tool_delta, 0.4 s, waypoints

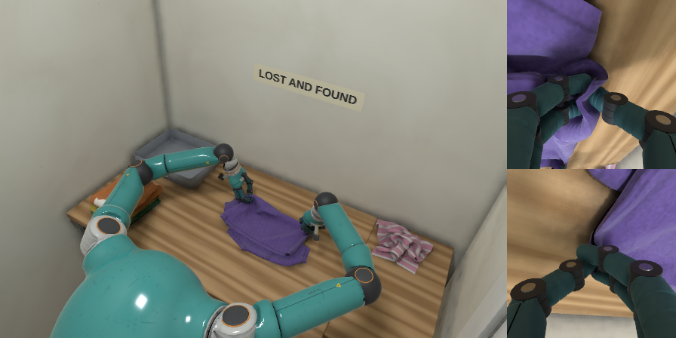R 242 1047 967, -5 92 40, -100 -7 4, 0, tips 0 -4 146, 12 -5 144, -12 6 148. L 24 1046 1123, 42 91 3, 37 -21 90, 0, tips 0 5 142, 12 -8 145, -12 -8 145. Base. Camera 1885, 2 63 78, 100 -4 0

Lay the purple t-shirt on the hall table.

R500498495500500500501t500503496i500508500m500496496 L500500496500499499500t500506501i500496500m500496500 B500500500
